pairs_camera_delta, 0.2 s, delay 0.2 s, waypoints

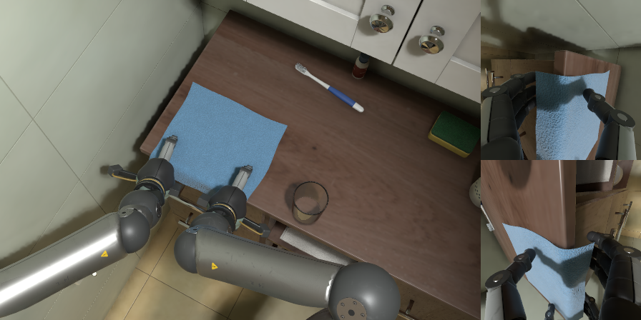R -3 66 1216, 22 -28 94, -36 87 34, 81, tips 0 -50 145, 23 48 147, 0 48 147, -23 48 147. L -162 -3 1247, 9 -41 91, 34 -84 -42, 71, tips 0 45 145, 23 -44 146, 0 -44 146, -23 -44 147. Camera 1142, 0 -37 -93

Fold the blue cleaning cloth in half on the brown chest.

R: position x=+0 y=-15 z=-36 rotation rx=+0.9 ry=+0.5 rz=-0.2 grip=+1 thumb thumb_x=+0 thumb_y=+0 thumb_z=+0 index index_x=+0 index_y=+0 index_z=+0 middle middle_x=+0 middle_y=-1 middle_z=+0 ring ring_x=+0 ring_y=+0 ring_z=+0 | L: position x=+1 y=-16 z=-36 rotation rx=-0.1 ry=+0.5 rz=+0.1 grip=+1 thumb thumb_x=+0 thumb_y=+0 thumb_z=+0 index index_x=+0 index_y=+0 index_z=+0 middle middle_x=+0 middle_y=+0 middle_z=+0 ring ring_x=+0 ring_y=+0 ring_z=+0
